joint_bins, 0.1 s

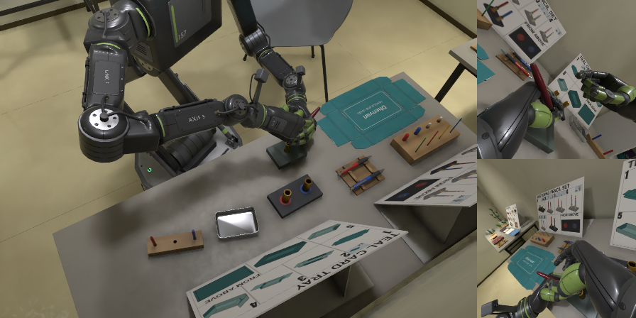R joints 94 49 -109 117 29 -23 136, 494 -21 905, 1 86 -52, 100 -4 -5, 17, tips 15 24 124, 15 69 125, 7 44 74, -10 40 66, -21 39 60. L joints 12 14 -28 96 86 -25 24, 490 -43 816, 1 -100 1, -100 -1 0, 0, tips 15 -44 123, 24 -53 125, 6 -53 124, -10 -42 58, -21 -41 53. Torso joints 307. Base. Camera 713 -633 1640, -31 45 -84, 80 60 3

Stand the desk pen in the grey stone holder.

140 117 121 128 141 114 123 33 127 123 129 127 133 129 128 128 129 128 128 129 128 128 129 128 128 128 128 128 128 127 0 128 128 128 128 128 128 128 128 128 128 128 128 128 128 128 128 128 128 128
